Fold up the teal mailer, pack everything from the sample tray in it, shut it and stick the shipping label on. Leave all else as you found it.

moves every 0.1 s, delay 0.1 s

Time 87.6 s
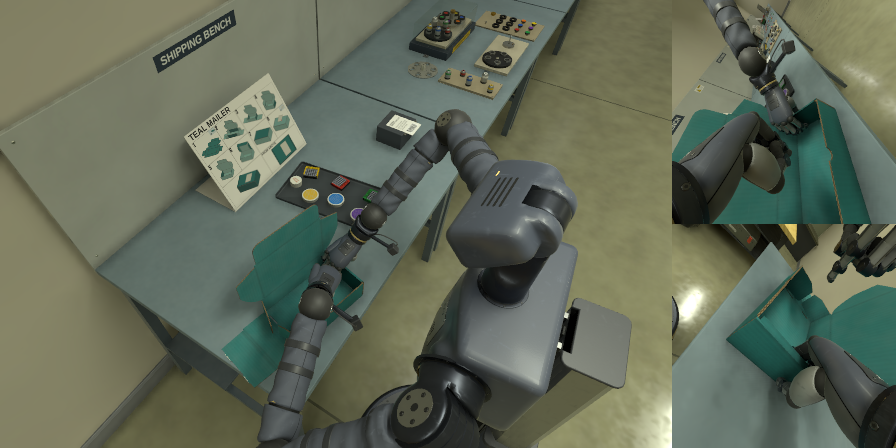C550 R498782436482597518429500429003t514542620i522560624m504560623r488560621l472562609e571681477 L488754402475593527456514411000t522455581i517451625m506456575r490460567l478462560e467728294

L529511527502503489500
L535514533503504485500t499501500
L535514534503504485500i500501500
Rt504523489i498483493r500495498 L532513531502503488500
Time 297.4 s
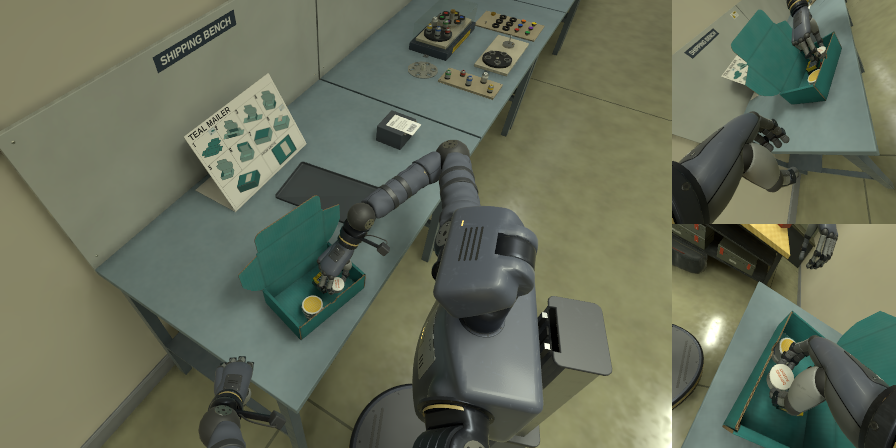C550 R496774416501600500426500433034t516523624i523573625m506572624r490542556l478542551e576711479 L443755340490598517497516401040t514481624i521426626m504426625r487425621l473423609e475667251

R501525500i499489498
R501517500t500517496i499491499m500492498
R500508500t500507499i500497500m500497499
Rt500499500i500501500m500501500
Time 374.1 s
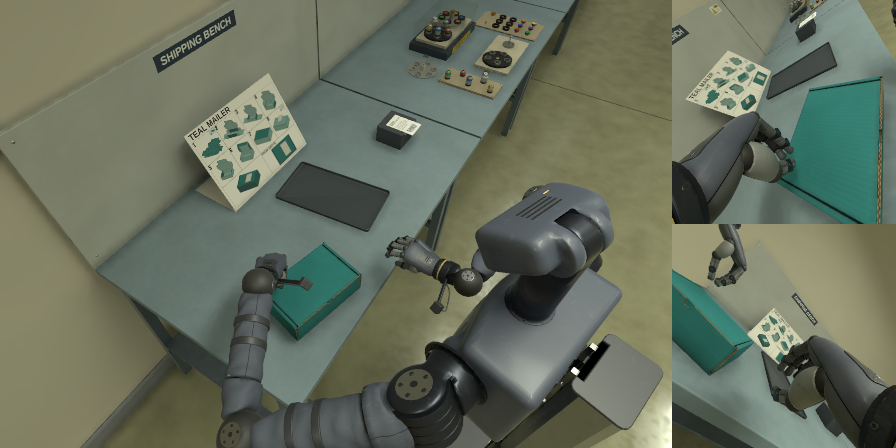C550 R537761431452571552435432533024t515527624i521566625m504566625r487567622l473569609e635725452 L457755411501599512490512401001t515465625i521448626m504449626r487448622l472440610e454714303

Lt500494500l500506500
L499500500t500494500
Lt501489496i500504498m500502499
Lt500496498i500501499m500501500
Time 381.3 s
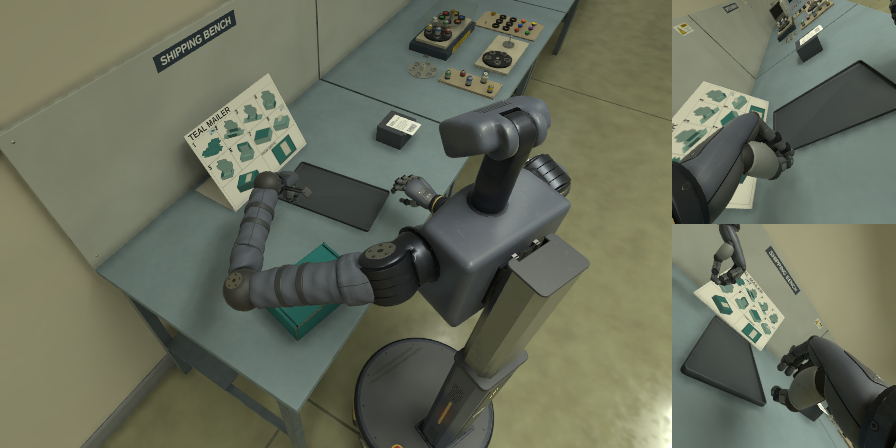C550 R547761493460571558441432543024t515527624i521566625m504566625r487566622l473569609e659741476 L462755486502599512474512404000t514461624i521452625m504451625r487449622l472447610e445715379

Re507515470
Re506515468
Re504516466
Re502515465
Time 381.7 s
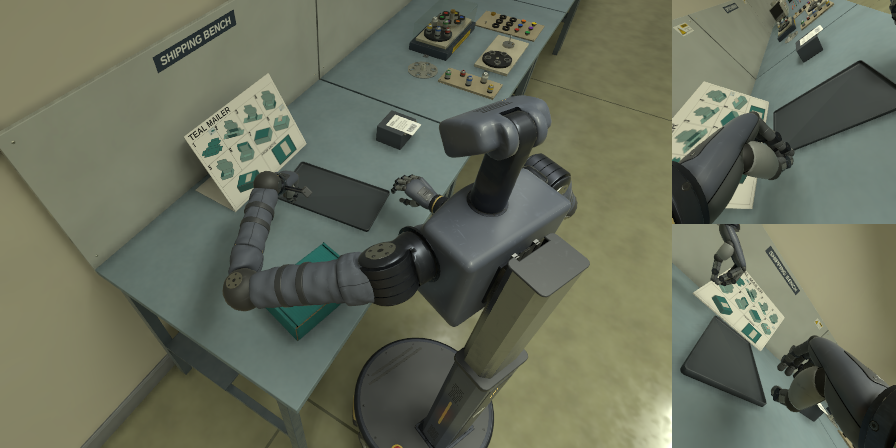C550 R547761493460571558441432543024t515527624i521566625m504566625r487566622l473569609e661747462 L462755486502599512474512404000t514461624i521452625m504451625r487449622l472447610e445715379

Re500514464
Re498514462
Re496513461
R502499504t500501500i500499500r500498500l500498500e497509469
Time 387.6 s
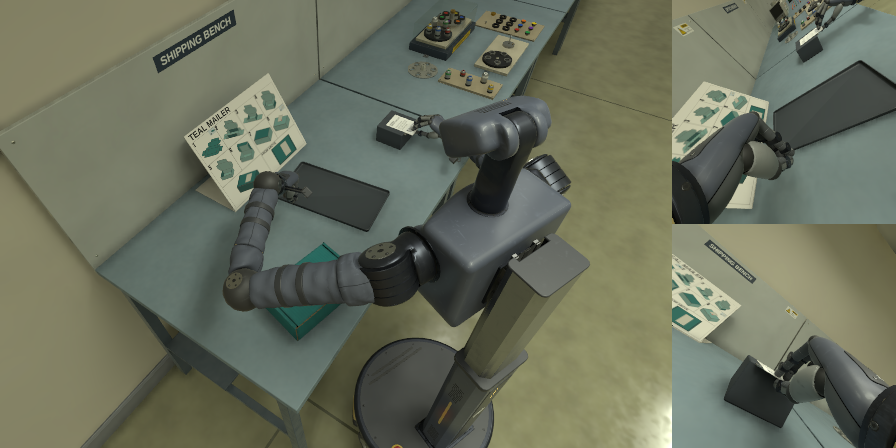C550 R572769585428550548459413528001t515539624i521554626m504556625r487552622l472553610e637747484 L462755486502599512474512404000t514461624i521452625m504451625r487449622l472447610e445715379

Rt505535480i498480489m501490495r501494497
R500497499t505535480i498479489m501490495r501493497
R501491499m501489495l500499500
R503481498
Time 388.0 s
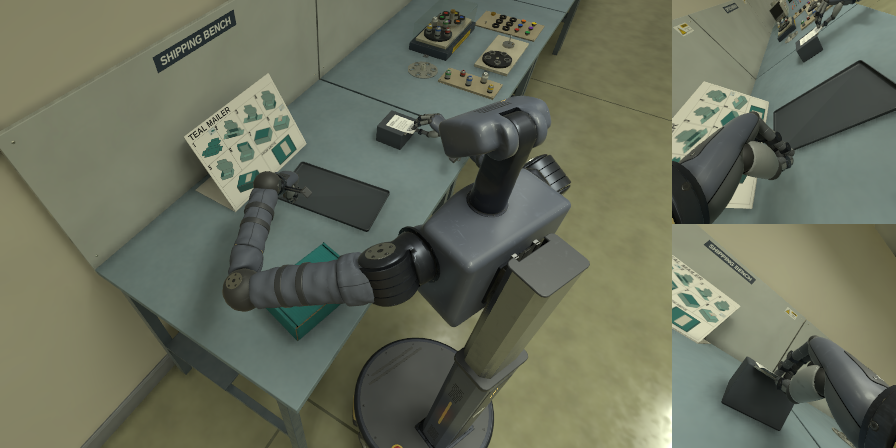C550 R572767585428550548459413527000t515543623i521553625m505553624r487552622l473551610e638746484 L462756486502599512474512404000t514461624i521452625m504451625r487449622l472447610e445715379

R505471496t505532482m500491496r502492496
R506467495i498479489r501495498
R506466496t504529483m500489494r500499500
R505467497e519491499
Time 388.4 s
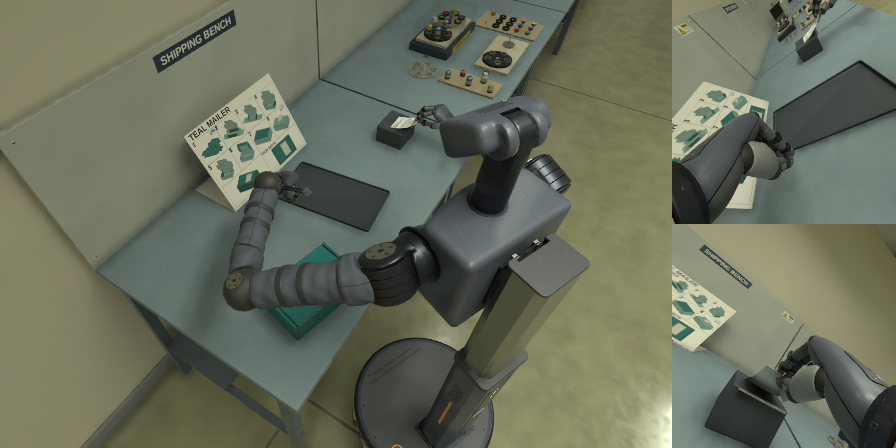C550 R575753583428550548459413528000t515545622i521553625m503554625r488545619l473551609e647743483 L462755486502599512474512404000t514461624i521452625m504451625r487449622l472447610e445715379

R504467497r500499500e517490500
R505468497
R505472497
R503482497
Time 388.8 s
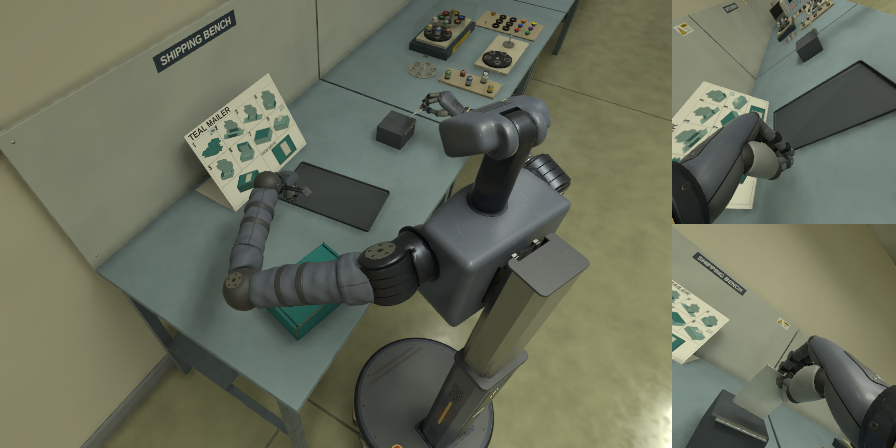C550 R577740582428550548459413528000t515545622i520553625m502553625r488544619l473551609e655738483 L462755486502599512474512404000t514461624i521452625m504451625r487449622l472447610e445715379

Rt505528484r500501501
hold
hold
hold
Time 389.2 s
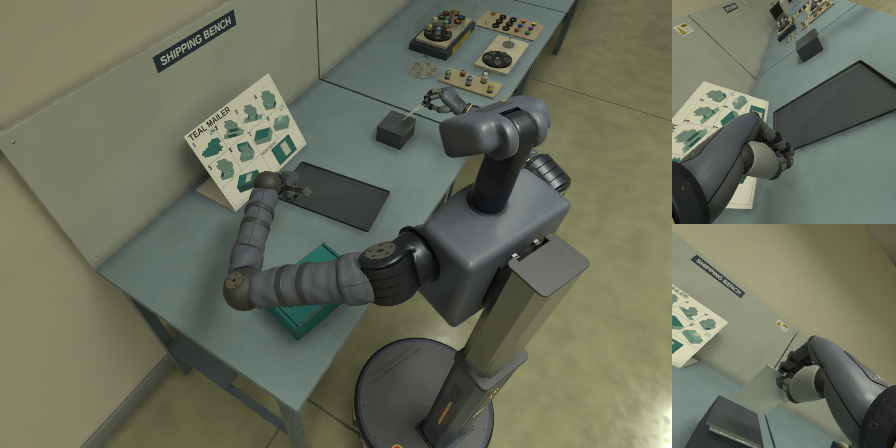C550 R577738582428550548459413528000t515545622i520553625m502553625r488545620l473551609e656737483 L462755486502599512474512404000t514461624i521452625m504451625r487449622l472447610e445715379

R500499500
R497499495i499478488m503488493r500501500
R486499481
R474498467500501500500
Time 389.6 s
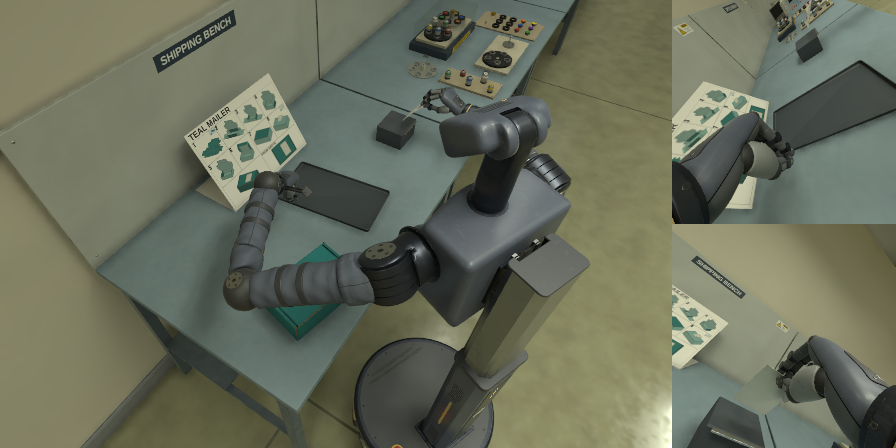C550 R574738578428550548459413528000t516545622i521553625m507554625r488546620l473551609e657738481 L462755486502599512474512404000t514461624i521452625m504451625r487449622l472447610e445715379

R467497457500504500500t503528485r500498499
R465497452500506500500
R464498451500507500500
R463498452500507500500i498478489r500501500
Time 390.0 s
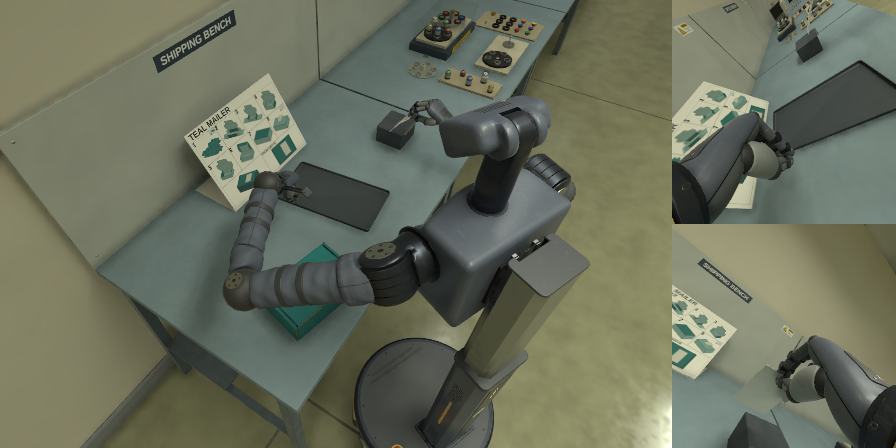C550 R559737559432550554461413531000t516544622i521553625m508553625r488544620l473551609e661741474 L462755486502599512474512404000t514461624i521452625m504451625r487449622l472447610e445715379

R463497452500507500500e495507496
R464497452500508500500e488510498
R464497453500508500500m497487492r500499500e479517497
R464497453500508500500e469524493
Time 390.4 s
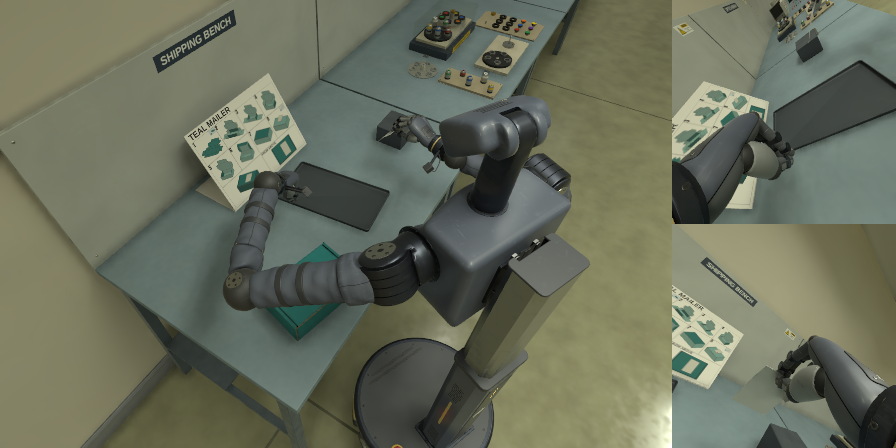C550 R542735538439550561465413536000t515544622i522553625m505554625r488546620l473551609e655746473 L462755486502599512474512404000t514461624i521452625m504451625r487449622l472447610e445715379

R464498452500507500500e462528488
R463498452500507500500t504528484m504489493r500501500e455530481
R463498453500507500500e449530475
R463496453500507500500e447527470
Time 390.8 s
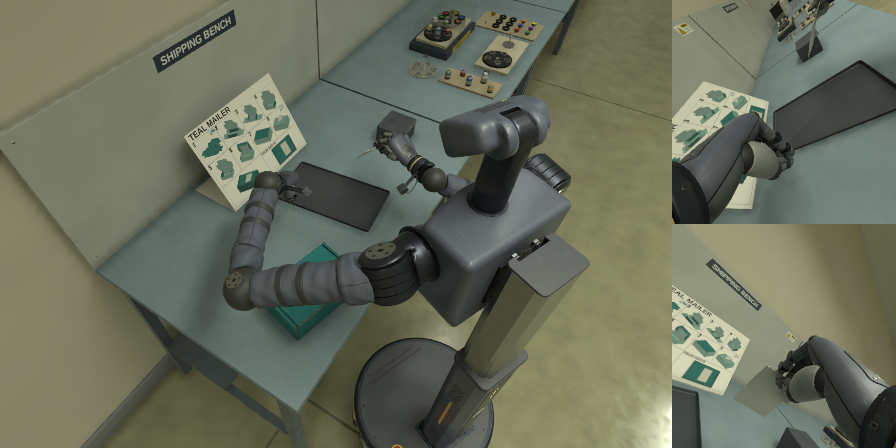C550 R526734517446550568469413540000t516544622i522553625m503553624r488546620l473551609e636759465 L462755486502599512474512404000t514461624i521452625m504451625r487449622l472447610e445714379

R464497452500506500500t503527485m502488493r500499500e447521468
R466498455500505500500e454514473
R473498465e467505490
R482498477e480500500
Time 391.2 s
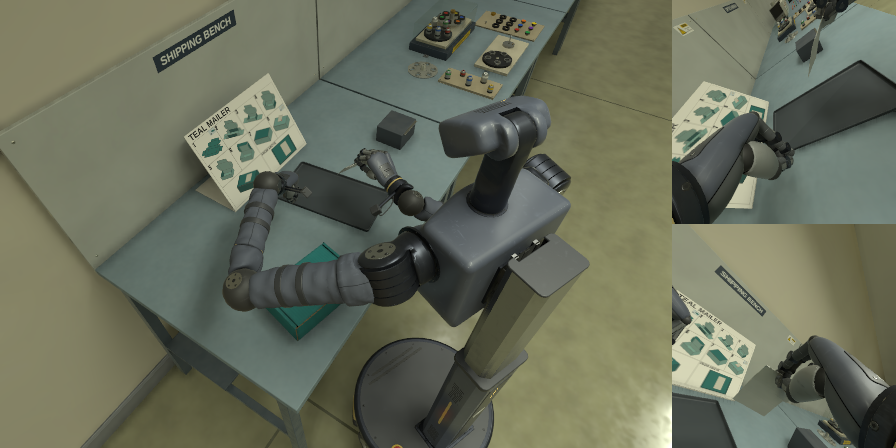C550 R512733498452550572473413542000t516544622i522553625m507553624r488545620l473551609e616765455 L462755486502599512474512404000t514461624i521452625m504451625r487449622l472447610e445715379

R492500490i497478488m498487493r500501501
hold
R501500500
Rm496487492r500501500
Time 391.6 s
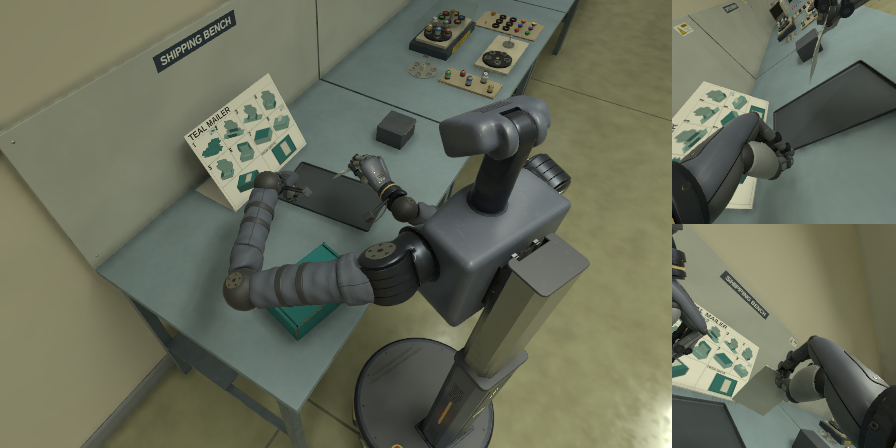C550 R510733496451550572472413542000t516544622i522553625m509553624r488546621l473551609e613765455 L462755486502599512474512404000t514461624i521452625m504451625r487449622l472447610e445715379

R500500500 B500500499
B500500491
Rt504527485r500499499 B500500477
R501500501 L501500501 B500500462
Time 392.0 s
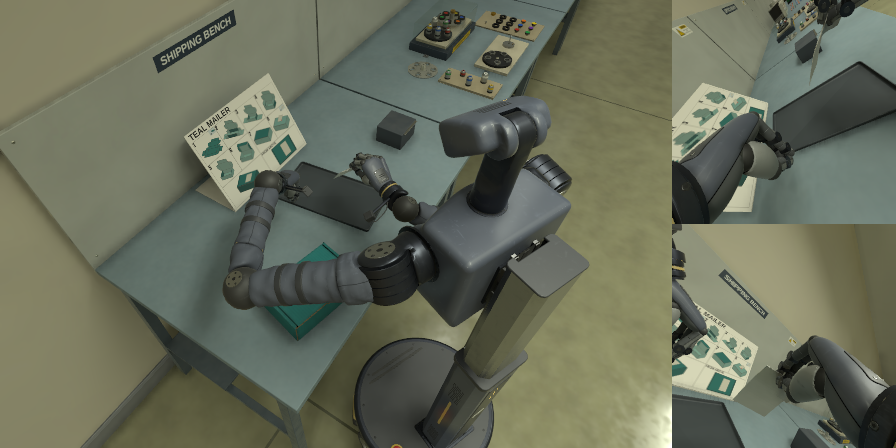C550 R513733498454550573474413542000t515544622i522553625m504553624r488546620l473551609e615765454 L465755489503599512471512405000t514461624i521452625m504451625r487449622l472447610e444715383

L502500502 B500500450
R502500501 B500500441
R502500501 B500500434
L501499500 B500500429
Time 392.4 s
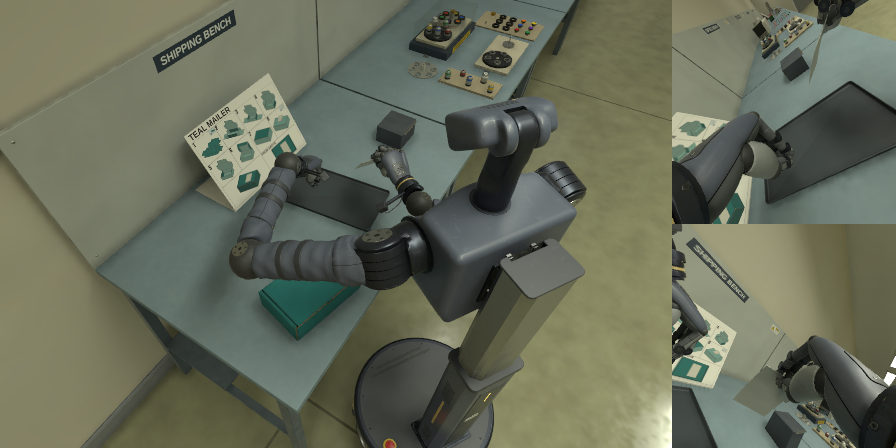C550 R534733508467550580481413546000t515544622i522553625m504553624r488546620l473551609e627765446 L485756508505599511455512411000t514461624i521452625m504451625r487449622l472447610e446715407

Rt504526486r500499500 B500500427
B500500428
B500500432
Ri497478488r500501500 B500500439
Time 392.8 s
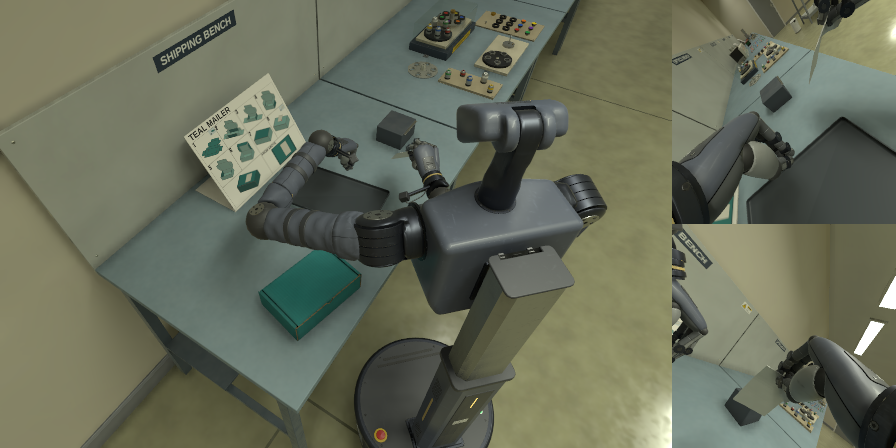C550 R561733515485550585492413549000t515544622i522553625m504553624r488545620l473551609e639765434 L514755525507599510437512423000t514461624i521452625m504451625r487449622l472447610e453715435

B500500449
B500500460
R499500499r500499500 B500500473
R498500499 L498500499 B500500487
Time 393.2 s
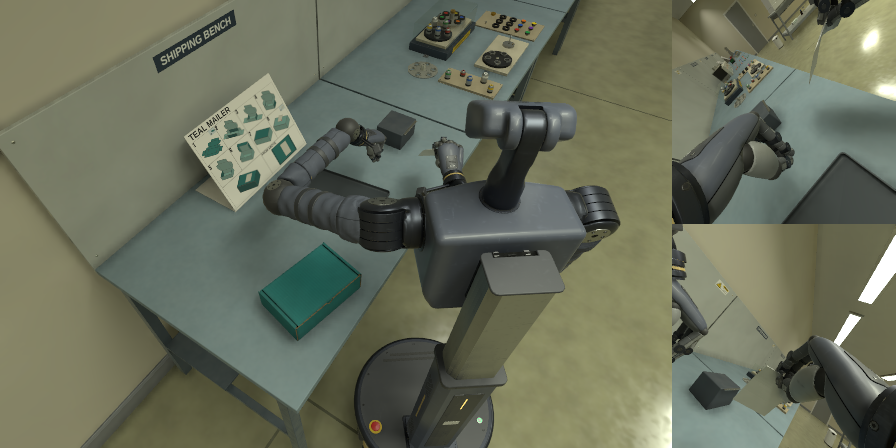C550 R578733516496550587498413550000t515544622i522553625m504553624r488546620l473551609e644765426 L533755532508599509428512432000t514461624i521452625m504451625r487449622l472447610e461715451

L497500499 B496500497
Ri497477488r500501500 B486500501
B473500501
B461500501
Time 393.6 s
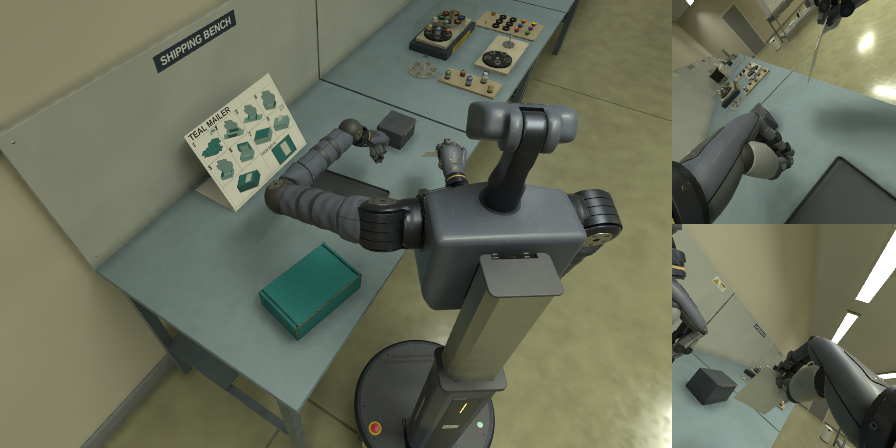C550 R578734511497551586499414550000t515544622i521553625m504553624r488546620l473551609e644765419 L532756527508599508427512432000t514461624i521452625m504451625r487449622l472447610e461715445

Rt504526487r500499500 B451500501
B444500501
B439500501
Rm501487492r500501500 L500500500 B437500501
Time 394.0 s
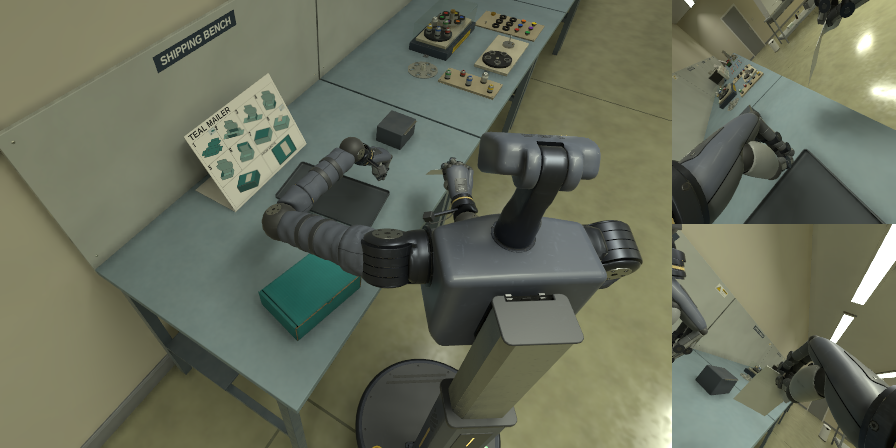C550 R578733486497550586499413550000t515544623i521553625m504553624r488545620l473551609e645765396 L533755502508599509427512432000t514461624i521452625m504451625r487449622l472447610e461715421

B439500501
B443500500
Ri498477487r501499499 B450500500
B459500500
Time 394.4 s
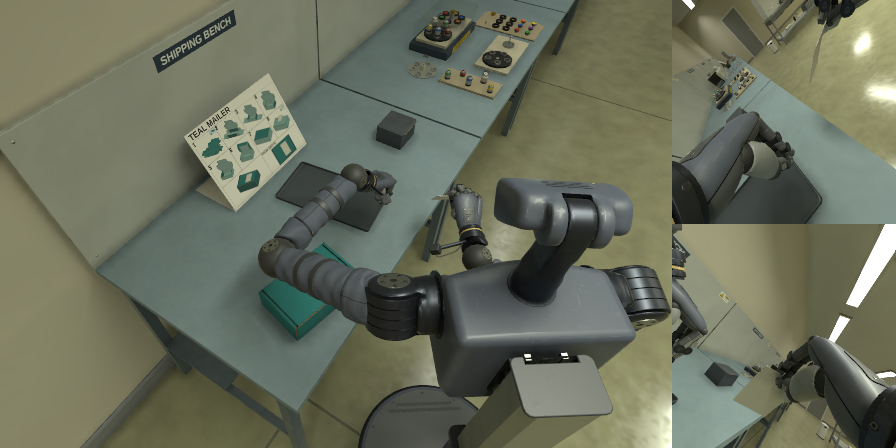C550 R579733460496550587499413550000t515544623i521553625m505553624r488546620l473551609e646765370 L534755476508599509428512432000t514461624i521452625m504451625r487449622l472447610e462715395

B470500501
B483500500
B495500502
B500500509
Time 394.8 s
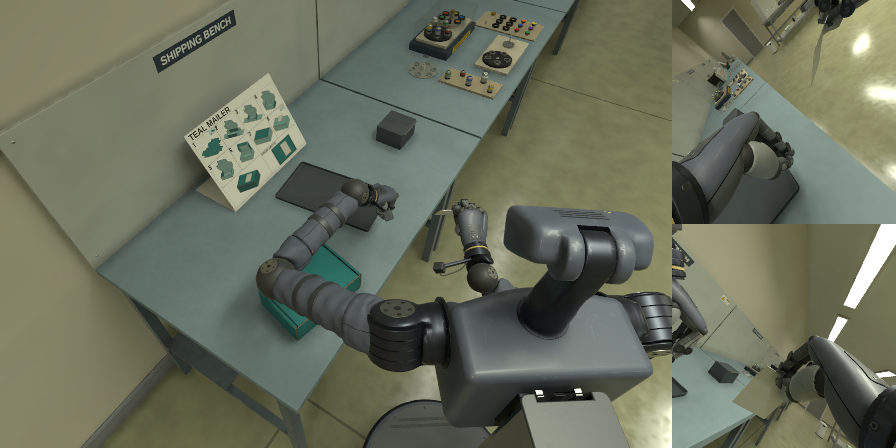C550 R579733451496550587498413550000t515544623i521552625m505553624r489545619l473551609e646765362 L534755468508599509428512432000t514461624i521452625m504451625r487449622l472447610e462715387

B501500520
R498499500 B500500532
L498498497 B500500544
B500500553
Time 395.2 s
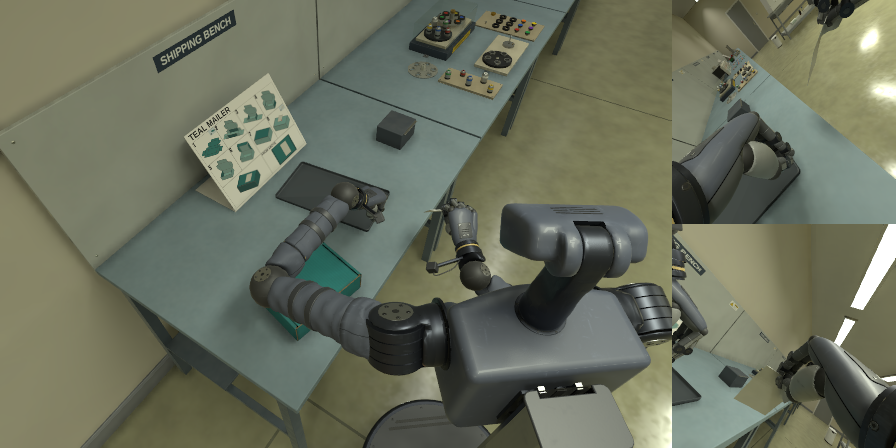C550 R567733451488550586494413550000t515544623i521552625m505553624r489545619l473551609e642765368 L521755464507599510434512426000t514461624i521452625m504451625r487449622l472447610e457715376

B500500561
R500501501 L500501501 B500500567
L499500499 B500500572
R499499498 B500500575
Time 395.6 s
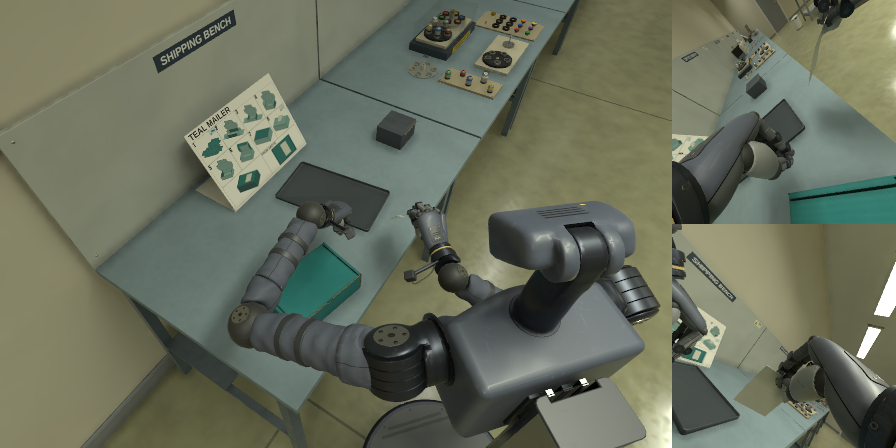C550 R542733446471550582484413547000t515544623i521552625m505553624r489545619l473551609e631765380 L493755449505599511450512414000t514461624i521452625m504451625r487449622l472447610e449714350

R499499498 B500500577
B500500576
B500500572
L501500501 B500500567
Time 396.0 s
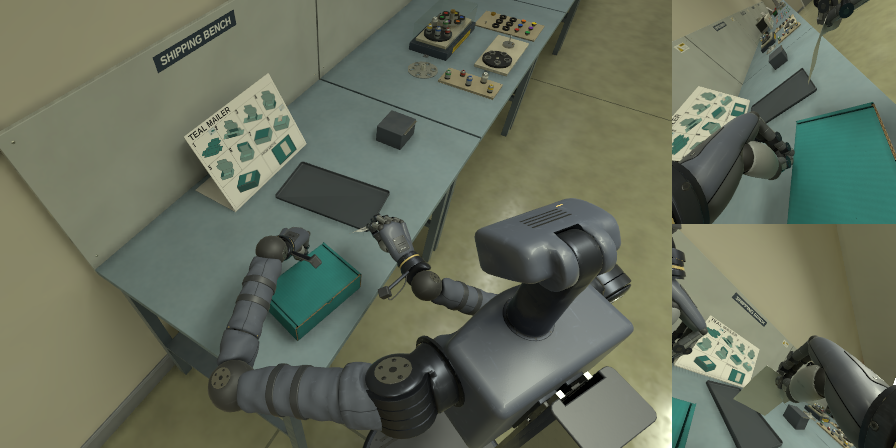C550 R514733434453550573473413542000t515544623i521552625m505553624r489545619l473551609e617765390 L466755425503599512472512405000t514461624i521452625m504451625r487449622l472447610e446714318

B500500561
R501500500t504525487m500486491 B500500553
B500500543
R501500501 L501500501 B500500533
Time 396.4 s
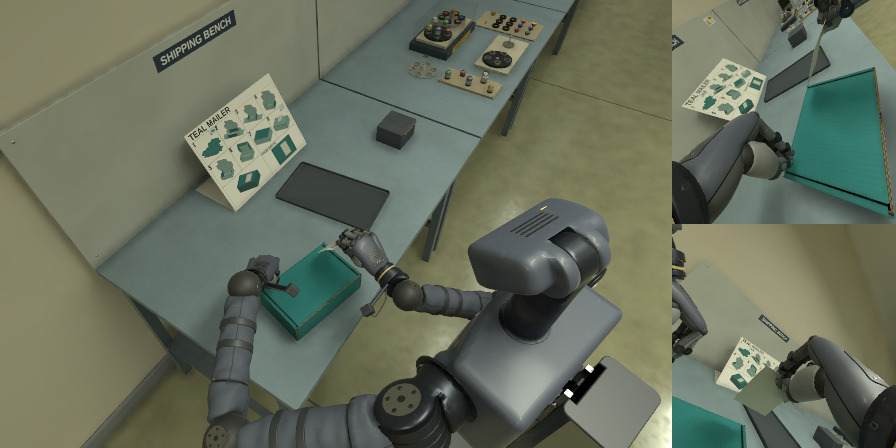C550 R497733421442550564467413537000t516543623i521552625m508553624r489545619l473551609e605765395 L451755405501599512488512402000t514461624i521452625m504451625r487449622l472447610e449715297

B500500522
R501500502 B500500510
R502500502 L501500502
Rm497485491
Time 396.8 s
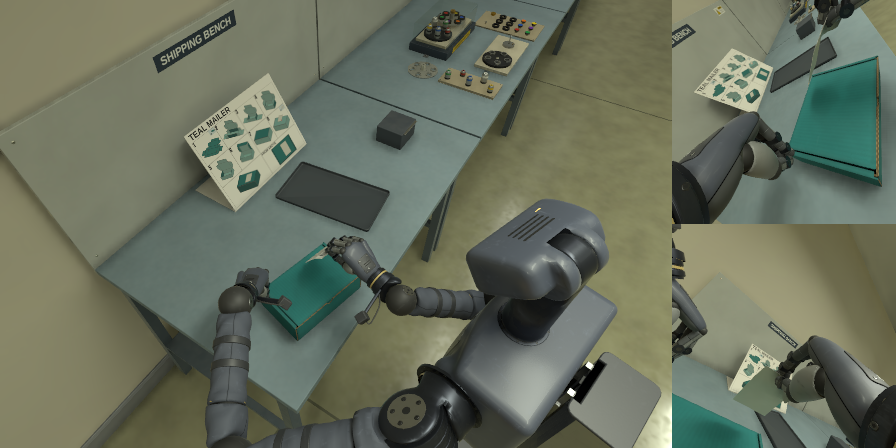C550 R493733418439550562465413536000t516543623i521552625m508553624r489545619l473551609e603765396 L448755400500599512492512401000t514461624i521452625m504451625r487449622l472447610e450715291

hold
hold
Rt505526487m500487492r500501500
hold
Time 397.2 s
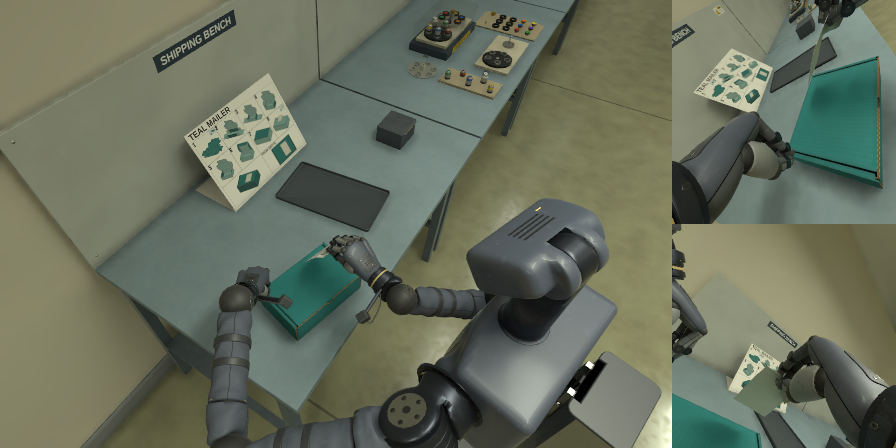C550 R493733418439550562465413536000t515543623i521552625m506552624r489545619l473551609e603765396 L448755400500599512492512401000t514461624i521452625m504451625r487449622l472447610e450715292

R500500500
Rm496485490
hold
hold
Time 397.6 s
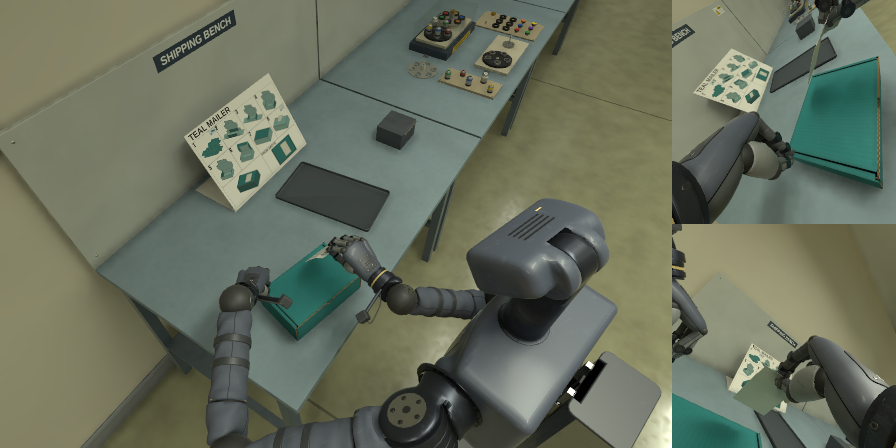C550 R493733418439550562465413536000t516543623i521552625m506552624r489546619l473551609e603765396 L448755400500599512492512401000t514461624i521452625m504451625r487449622l472447610e450715292

R493502500m499486491
R484505499
R475508498500501500500m500487492
R468511498t505527486m502489493
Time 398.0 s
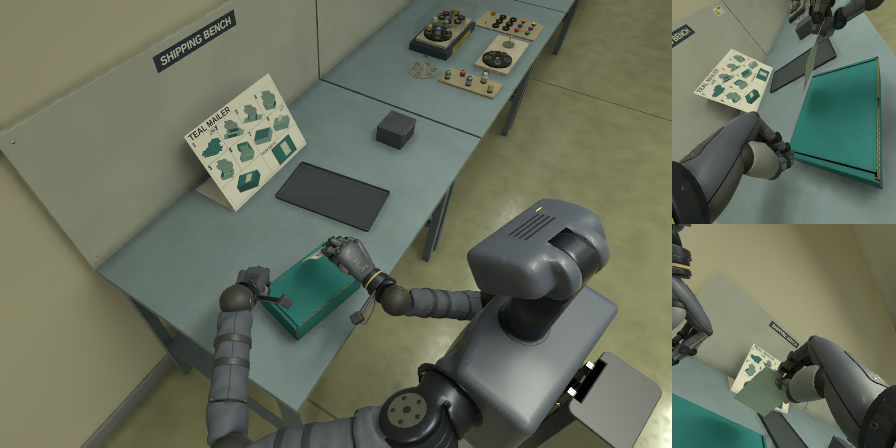C550 R487735418440550562466413536000t515543623i521552625m503552623r489546619l473551609e597765395 L448755400500599512492512401000t514461624i521452625m504451625r487449622l472447610e450715292

R470517498
R477522499m500487492
R487523499500500500500
R496520499e500500501
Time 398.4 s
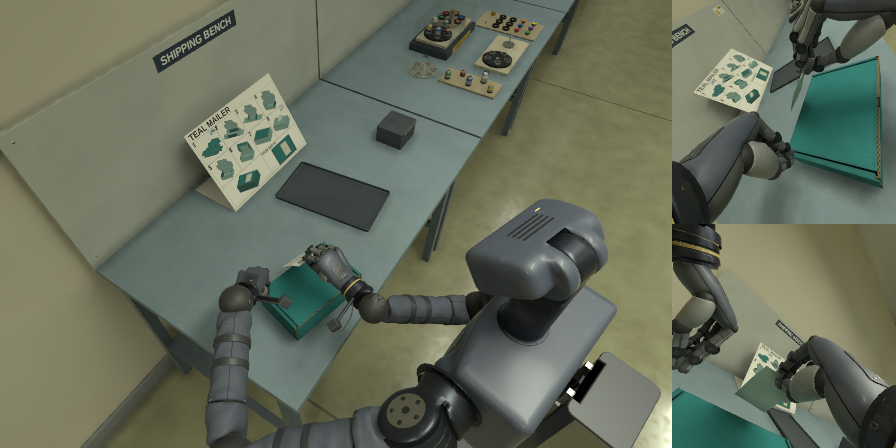C550 R476744418440550563466413536000t515543623i521552625m503552623r489546619l473551609e591764392 L448755400500599512492512401000t514461624i521452625m504451625r487449622l472447610e450715292

R504517496m502489493
R509513492m503490494
R511513489
R511515489
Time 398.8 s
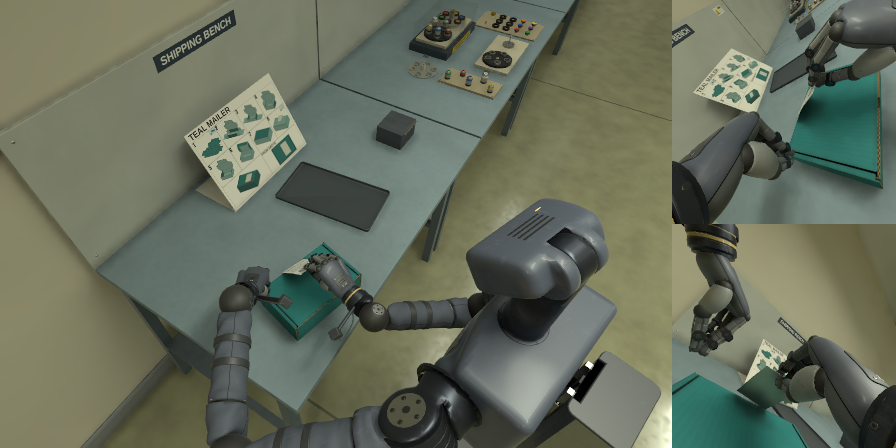C550 R479751415440550562466413536000t516543623i521552625m504552623r489546619l473551609e595766391 L448755400500599512492512401000t514461624i521452625m504451625r487449622l472447610e450715292

R510517491t503526486m501488492
R508518492
R506518493m501489493
R505517494t504527486m503491495
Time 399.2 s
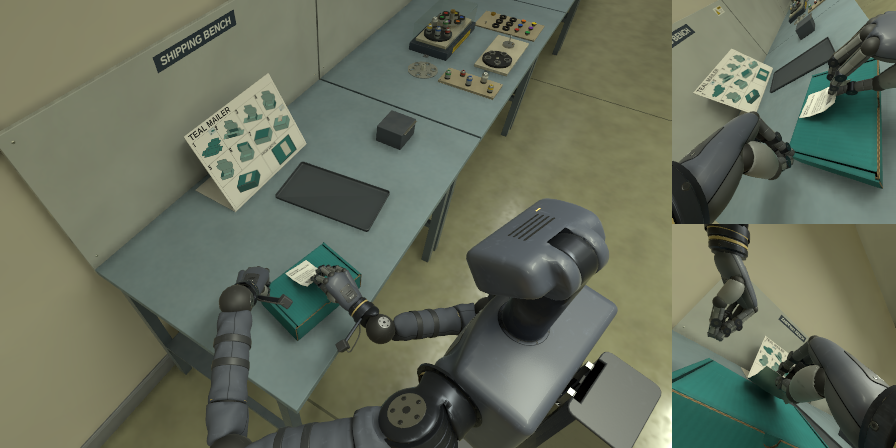C550 R483758411440550562466413536000t515543623i520552625m502551623r489546619l473551609e599767389 L448755400500599512492512401000t514461624i521452625m504451625r487449622l472447610e450715292

R503511497
hold
hold
L512503516
